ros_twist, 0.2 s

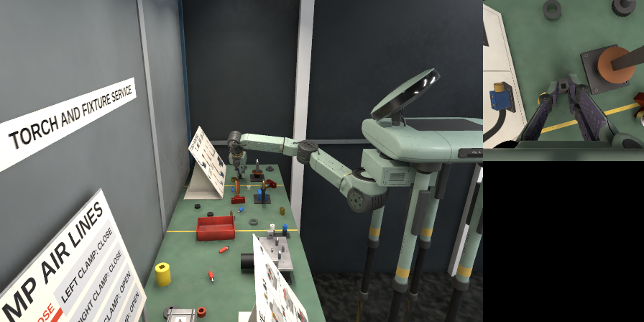R 733 -485 42, -11 -41 -91, -97 26 0, 16. Base. Camera 720 1148 730, 0 -94 -35, -100 0 -1

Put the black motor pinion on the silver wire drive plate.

twist: {linear: {x: 0.000, y: -0.001, z: 0.051}, angular: {x: 0.00, y: 0.00, z: 0.00}}
gripper: {position: 0.008}
cmd_vel: {linear: {x: 0.000, y: 0.000}, angular: {z: 0.00}}
